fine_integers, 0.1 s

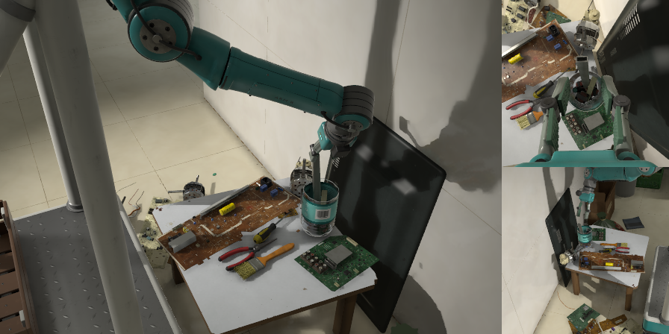R 839 -133 234, 13 51 -85, 97 -25 -1, 41. Camera 231 -943 953, 36 71 -61, 89 -45 0
83861,-13310,23368,-21603,-16688,-6156,4107

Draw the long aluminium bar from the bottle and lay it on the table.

83923,-12487,22091,-21599,-16823,-6227,4108
